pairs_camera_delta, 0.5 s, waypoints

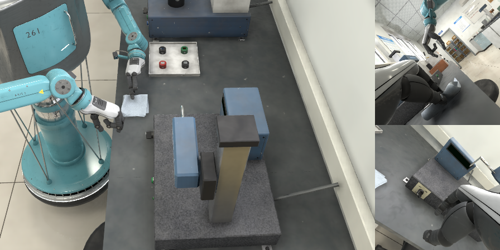R -235 10 1174, -3 65 76, 100 4 0, 23, tips 15 20 124, 15 73 125, 6 44 74. L -198 -107 1406, 2 99 17, -7 -17 98, 0, tips 15 -41 126, 16 -55 127, 6 -45 63. Camera 1035, 3 -65 -76

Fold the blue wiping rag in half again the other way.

R: position x=+0 y=+0 z=+0 grip=+1 thumb thumb_x=+0 thumb_y=+0 thumb_z=+0 index index_x=+0 index_y=+0 index_z=+0 middle middle_x=+0 middle_y=+0 middle_z=+0 | L: position x=+0 y=-2 z=+6 rotation rx=-0.5 ry=+0.0 rz=+0.0 thumb thumb_x=+1 thumb_y=-14 thumb_z=-4 index index_x=+2 index_y=+12 index_z=-4 middle middle_x=+0 middle_y=+0 middle_z=+0
